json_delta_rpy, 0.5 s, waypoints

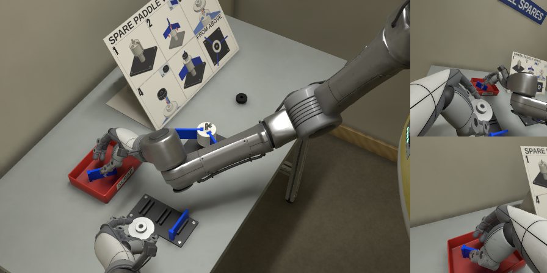R 744 -241 66, 57 23 -79, 46 -88 8, 25, tips 15 29 134, 25 71 135, 6 71 135, -11 43 67. L 585 -5 183, -32 -72 -61, -92 40 1, 31, tips 13 -17 134, 17 -80 135, 7 -49 67, -12 -46 60. Camera 373 521 1151, 9 -63 -77, -99 -14 0

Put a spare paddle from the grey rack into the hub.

{"right": {"position": {"x": -70.0, "y": 38.6, "z": 36.8}, "rotation": {"roll": 4.3, "pitch": -2.6, "yaw": 12.7}, "grip": 0.26, "thumb": {"thumb_x": 0.3, "thumb_y": 0.0, "thumb_z": 0.0}, "index": {"index_x": 0.0, "index_y": 0.9, "index_z": 0.0}, "middle": {"middle_x": 0.7, "middle_y": 0.6, "middle_z": 0.0}, "ring": {"ring_x": 0.0, "ring_y": -0.4, "ring_z": 3.8}}, "left": {"position": {"x": -0.2, "y": -0.1, "z": 0.1}, "rotation": {"roll": 0.1, "pitch": 0.0, "yaw": 0.0}, "grip": 0.15, "thumb": {"thumb_x": -1.0, "thumb_y": -19.0, "thumb_z": -3.0}, "index": {"index_x": 2.1, "index_y": 17.5, "index_z": -3.9}, "middle": {"middle_x": 0.0, "middle_y": 0.4, "middle_z": 0.3}, "ring": {"ring_x": 0.5, "ring_y": 0.2, "ring_z": 0.2}}}
